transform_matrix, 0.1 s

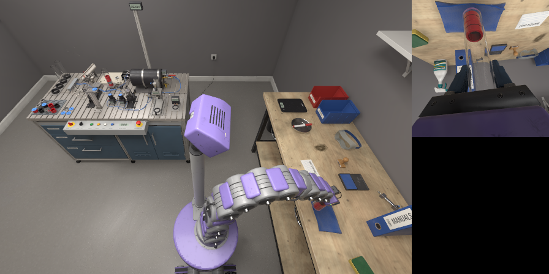R 603 86 233, 70 10 -71, -15 99 0, 53. Base. Camera -14 -208 1094, 3 61 -79, 100 -4 1
matrix: -0.703 -0.149 0.695 0.603 -0.109 0.989 0.102 0.086 -0.703 -0.004 -0.712 0.233; gripper: 0.053
base: 0.000 0.000 0.000

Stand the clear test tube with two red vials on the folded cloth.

matrix: -0.704 -0.140 0.696 0.619 -0.097 0.990 0.101 0.086 -0.704 0.003 -0.711 0.226; gripper: 0.048
